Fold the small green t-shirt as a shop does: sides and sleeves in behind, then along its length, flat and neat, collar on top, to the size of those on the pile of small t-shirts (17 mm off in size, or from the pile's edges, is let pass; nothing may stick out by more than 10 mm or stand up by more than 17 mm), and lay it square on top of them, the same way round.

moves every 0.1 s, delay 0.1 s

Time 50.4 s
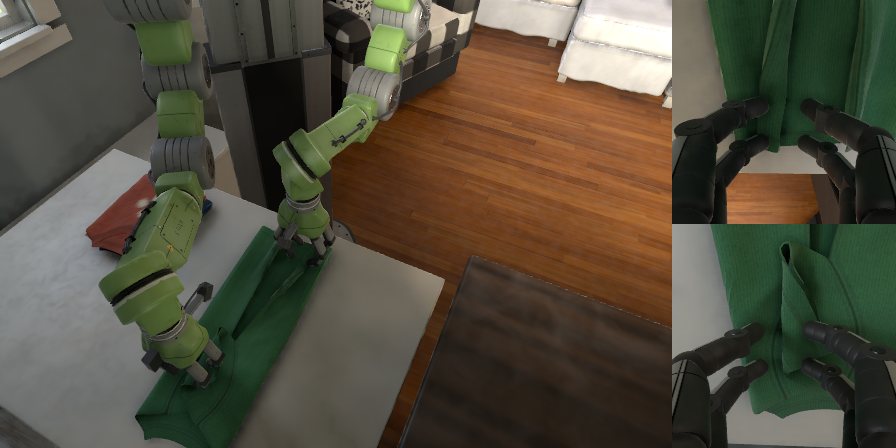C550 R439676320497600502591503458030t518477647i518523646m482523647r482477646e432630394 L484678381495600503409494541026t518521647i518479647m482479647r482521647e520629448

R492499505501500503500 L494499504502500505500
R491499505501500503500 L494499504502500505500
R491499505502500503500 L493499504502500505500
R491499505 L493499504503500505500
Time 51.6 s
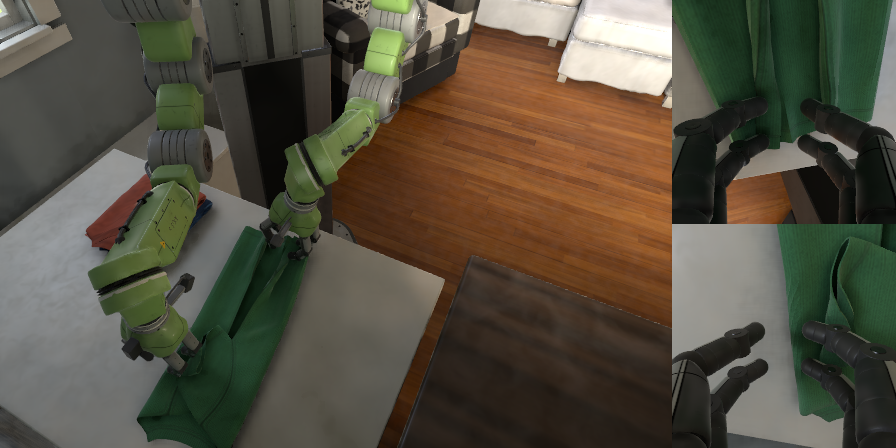C550 R428676326485599507590516459030t518477647i518523646m482523647r482477646e431628397 L474677385474596512413471540026t518521647i518479647m482479647r482521647e520631447

R499499501500500501500 L499499502500500501500
R500499501 L500500501
hold
hold
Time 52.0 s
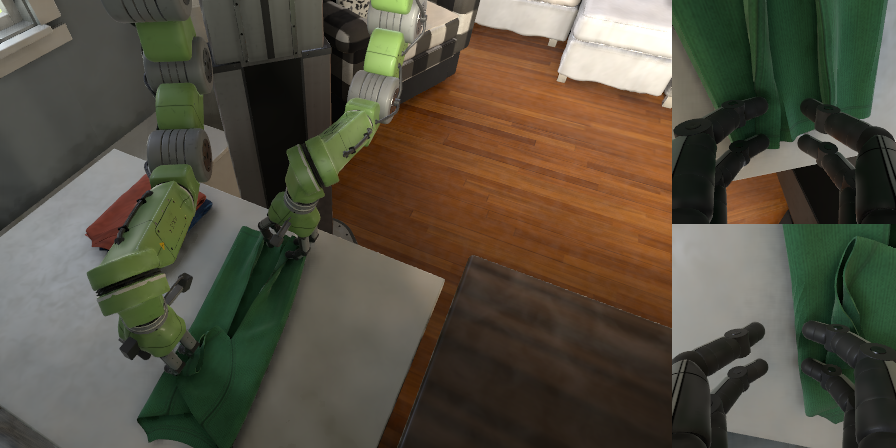C550 R427676326484598508590517459030t518477647i518523646m482523647r482477646e431628397 L473677386472595513413469539026t518521647i518479647m482479647r482521647e520631447

hold
R501497500 L501500500
R503494500t500503500i500498500m500497500r500502500 L503500500
R504492500t500503499i500496499m500495499r500504499 L505499500
R504493500t500510497i500486496m500486496r500514496 L505499499
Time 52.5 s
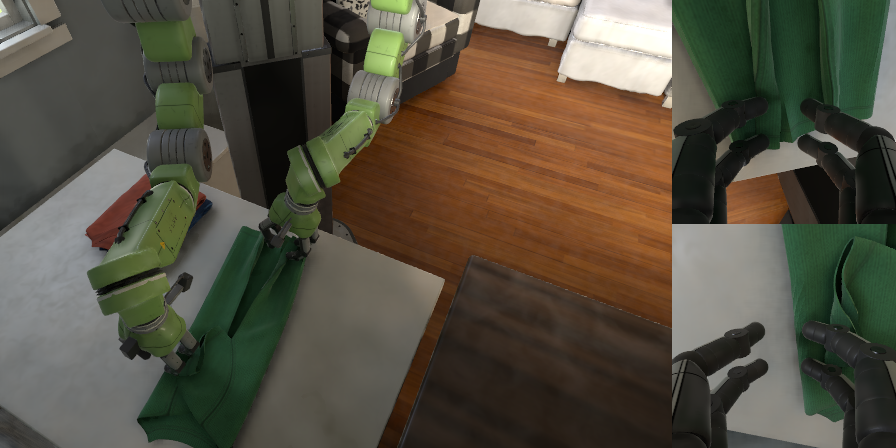C550 R427675326484598507590517459029t518477647i518523646m482523647r482477646e431628397 L474677385472595513413469539026t518521647i518479647m482479647r482521647e520631447

R505494499t500503500i500496500m500497500r500504500 L506500498
R506496499500499501500t500505499i500494498m500494498r500506498 L506500498
R507498498t500511496i500485494m500485494r500515494 L507500499
R508499498t500501501i500500502m500500502r500499502 L507500499
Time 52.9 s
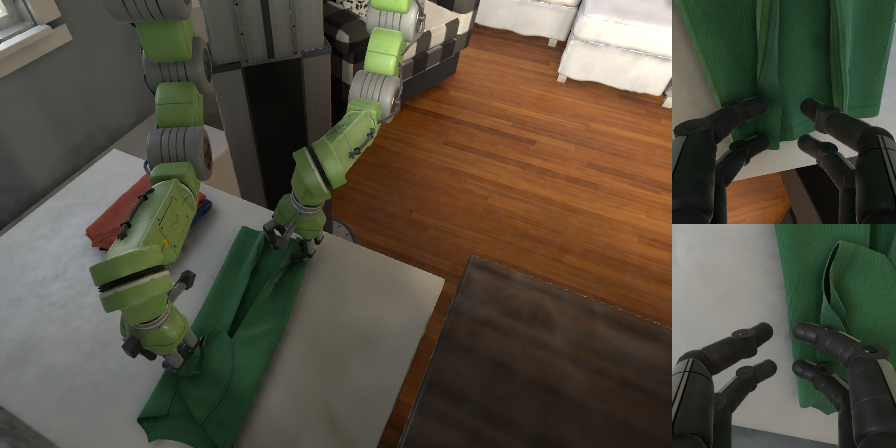C550 R429672325484598507590518459015t518484646i518515645m482515645r482485645e432626396 L476677384472595513413469539026t518521647i518479647m482479647r482521647e520631447

R508499498t500501500i500498500m500498500r500502500 L507500498
R509499497500500501500t500494503i500509504m500508504r500492504 L507500498
R510499497i500505502m500505502 L507499498
R510499497t500500501i500501502m500501502r500499502 L508500499
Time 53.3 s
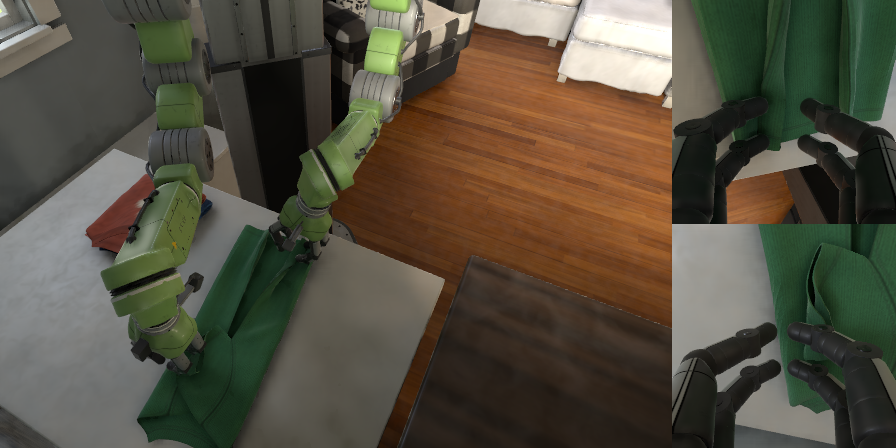C550 R433672324483598508590519460008t518487645i518511644m482511645r482489645e433626394 L479677383472595513413469539026t518521647i518479647m482479647r482521647e521631447

R510499497500500501500t500501500i500498500m500498500r500502500 L507500499
R510499497t500509496i500486494m500485494r500514494 L506500499
R509499497t500500501i500499500m500499500r500501500 L506499498
R509499497500500500500t500506498i500491496m500490496r500509496 L506500499
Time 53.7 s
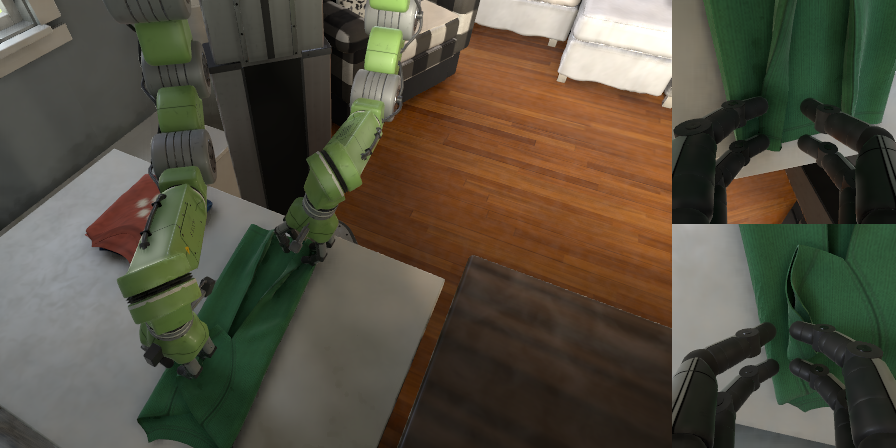C550 R437672322481598508589520460007t518488645i518511645m482510645r482490645e435625392 L482677382472595513413469539026t518521647i518479647m482479647r482521647e521630447

R508499498t500497503i500506504m500506503r500495503 L505500499
R507499498t500502500i500498500m500498500r500502500 L504500500
Rt500497502i500506503m500505503r500495503
R501500501500500500500m500504501r500497501
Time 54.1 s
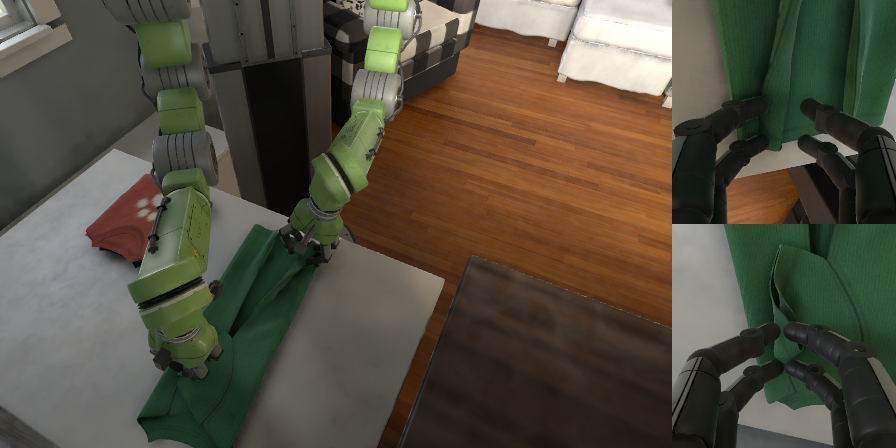C550 R440672321481598508589521460003t518489646i518509645m482509645r482491645e436625390 L484677382472595513413469539026t518521647i518479647m482479647r482521647e521630447

R500499501m500504501
hold
Lm500499500
R502500501 L500498500500499499500
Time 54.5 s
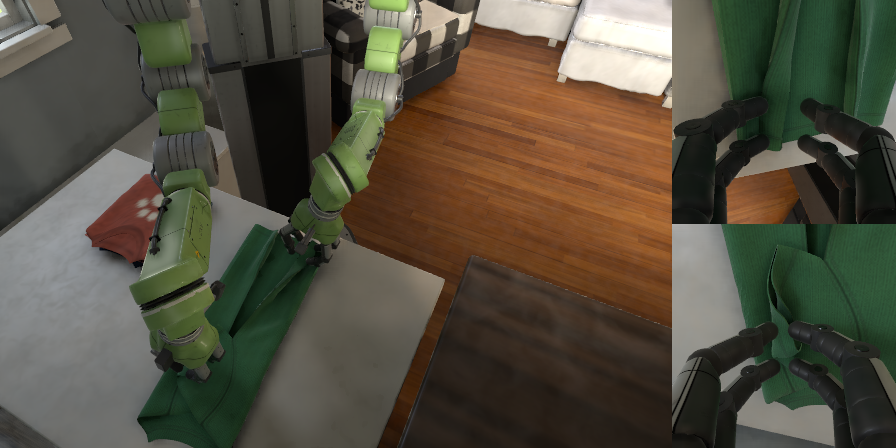C550 R440672321481598508589521460008t518488647i518512646m482512647r482488646e436625390 L484677382472595513413469539026t518521647i518479647m482479647r482521647e521630447

R503500501500499501500 L501496500499498499500t500498500i500503500m500502500r500498500
R504500500500498501500 L501496500499498499500t500495498i500506498m500505498r500494498
R504500500500497500500 L501496501499497498500t500497500i500502500m500502500r500498500
R504501500500497500500 L501496500499497497500t500497499i500504499m500504499r500496499
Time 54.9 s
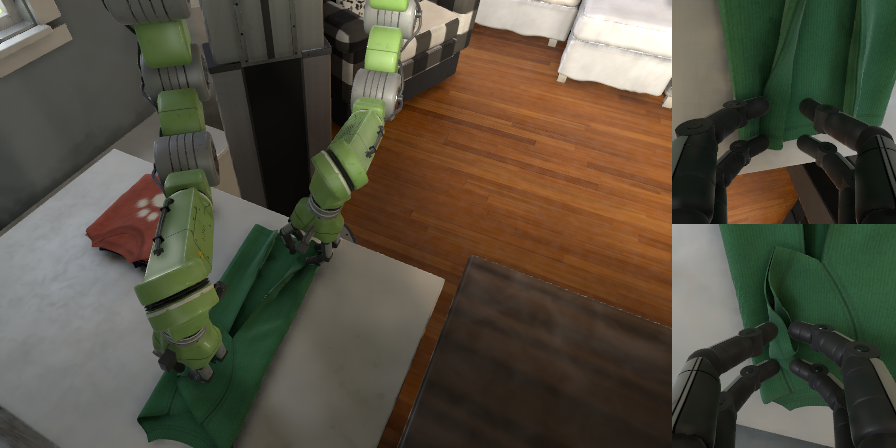C550 R441673321480598508590521461008t518488647i518512647m482512647r482488646e437625389 L485676381473596512412471538022t518519647i518481646m482481646r482519646e521630447

R504501501500497500500 L502497499499497497500t500493498i500511497m500510497r500490497
R503502501500497500500 L504499498499498497500t500497501i500503501m500503501r500497501
R502503501 L506500497498498497500t500497501i500502501m500502501r500498501
R501505501 L507502497498499497500t500499501i500500502m500500502r500500502
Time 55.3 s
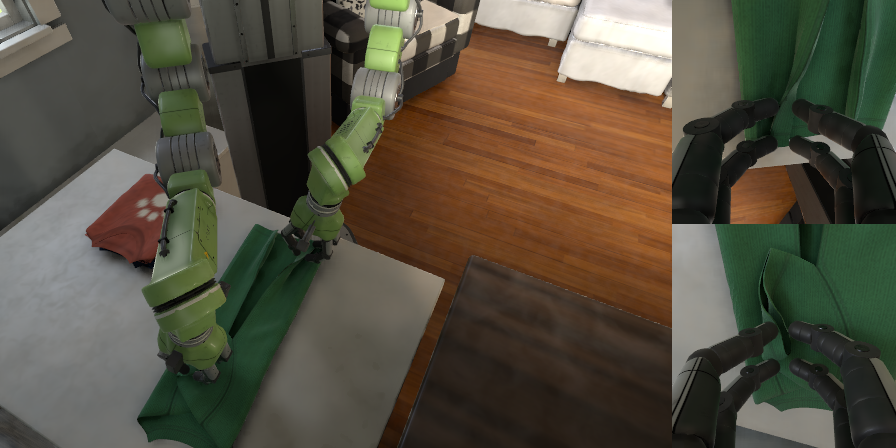C550 R443673320480598508591522465008t518488647i518512647m482512647r482488646e437625389 L486675381477597509410475534008t518513645i518489645m482488644r482512645e521629447

R501506501 L506504498t500495498i500507498m500507498r500493498
R501506501 L503506499500500499500t500499500i500501500m500501500r500498500
R501505501 L501506500t500497499i500504498m500504498r500496498
L500504501t500495498i500507497m500507497r500493497
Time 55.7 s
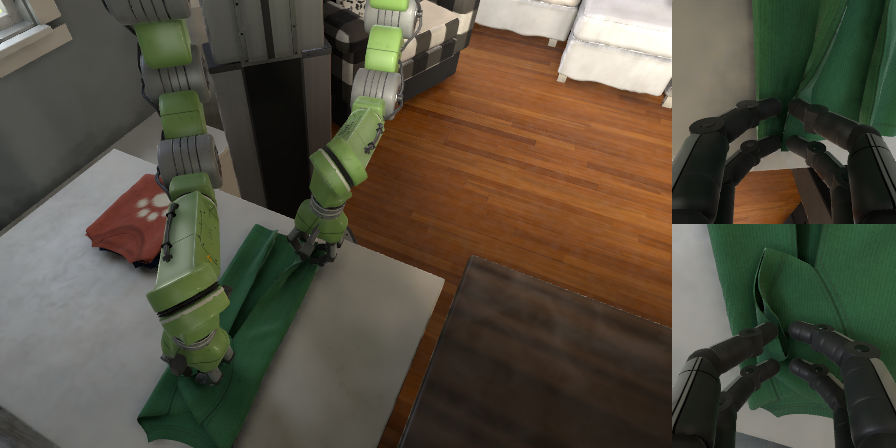C550 R443676320480598508591522466008t518488647i518512647m482512647r482488646e437627390 L488677379479598508409478534003t518510645i518491645m482490645r482509645e521630447

R500500501 Lt500492497i500511496m500510496r500490496
Lt500495498i500507497m500507497r500493497
Lt500497499i500504499m500503499r500497499
Lt500500501i500501500m500500501r500500501
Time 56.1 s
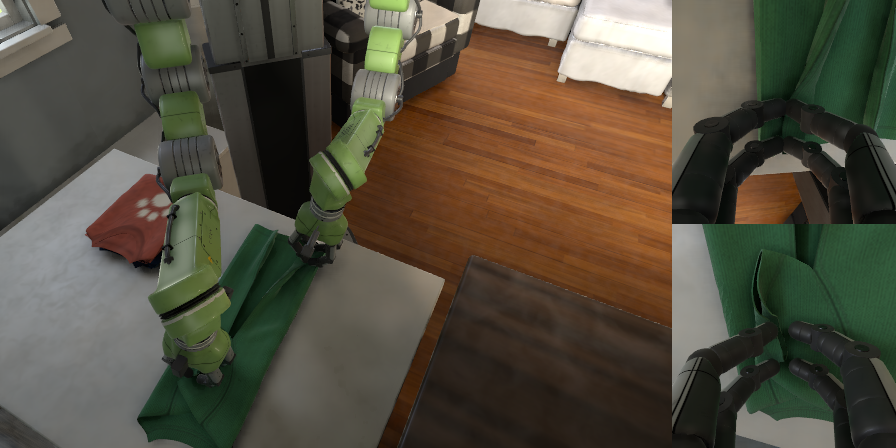C550 R443677320480598507591522466008t518488647i518512647m482512647r482488646e437627390 L488678379479598508408478534000t518507645i518495644m482494644r482506644e521630448

R500500501 L500500501t500501501i500499501m500499501r500501501
Li500498501m500499501r500501501
R500500501 L500501501m500499501
R500500501 L500502501m500499501r500501501
Li500499501m500499501
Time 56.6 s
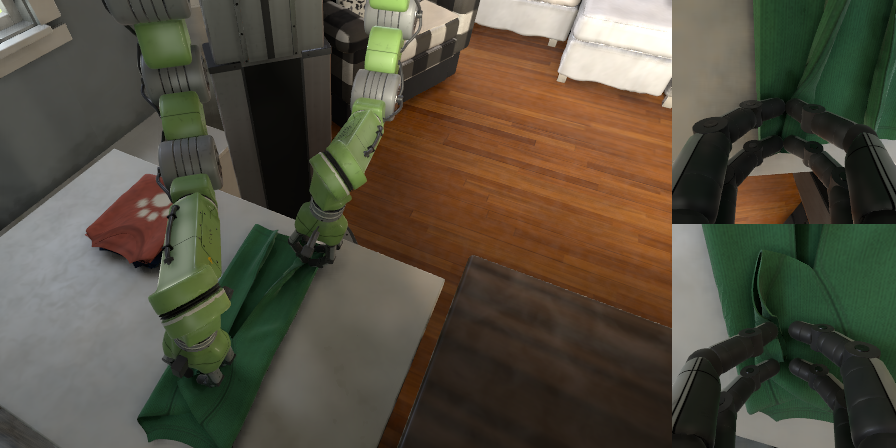C550 R443677320480598507591522466008t518488647i518512647m482512647r482488646e437628390 L488678379479598508408478534000t518508646i518493645m482492645r482508645e521630448

R500500501 L500501501m500499501
L499502501t500501501i500499501r500501500
R500501501
L500500501
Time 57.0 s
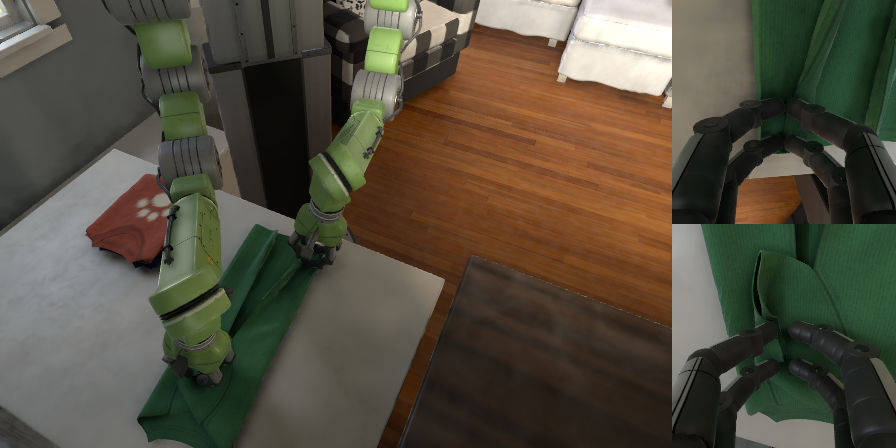C550 R443677321480598507591522466008t518488647i518512647m482512647r482488646e437628390 L488679379479598508409478534000t518509646i518493646m482492646r482508646e521631448

R499501501
L500501501t500499500
hold
R500500501 L500501501
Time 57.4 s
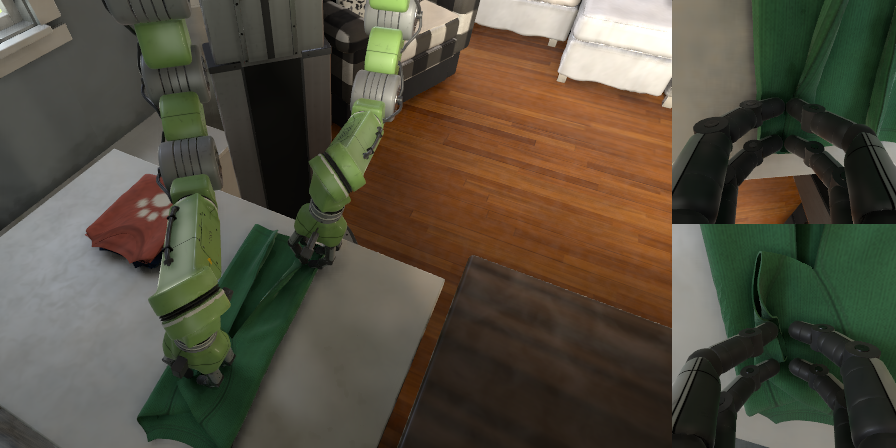C550 R443678321480598507591521466008t518488647i518512647m482512647r482488646e437628390 L488679379479598508408478534000t518508647i518493646m482492646r482509646e521631448

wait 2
Lr500500501
hold
Rt500497500i500503500m500503500r500497500 L500500501499500499500
R498500502500499498500t500496500i500505500m500505500r500496500 L497500502498500496500t500501500i500498500m500498500r500501500
R496500503499499496500t500498500i500504500m500504500r500497500 L494500504498500494500t500502500i500497501r500502500
R495500503498500496500t500496500i500507501m500507501r500496501 L493500504498500494500t500506500i500493501m500494501r500506500
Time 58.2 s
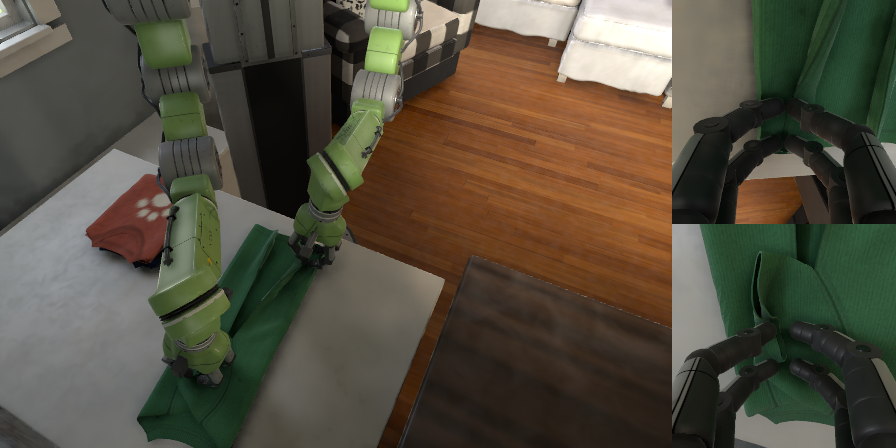C550 R443678321481598507592521466011t518486647i518513646m482513646r482487646e437628390 L487679379482598507408481534000t518508646i518492646m482492646r482508646e521631448

R495501503498500496500m500506501 L494500503498500495500t500504501i500496501m500497501r500504501
R495500503499500496500t500494500i500509500m500510500r500493500 L495500502498500496500t500509501i500490501m500491501r500510501
R495500503499500497500t500498500i500505500m500506500r500497500 L496500502498500497500t500506501i500494501m500494501r500507501
R495501503499500497500t500493500i500510500m500511500r500492500 L496500502499500498500t500511500i500488500m500488500r500512500
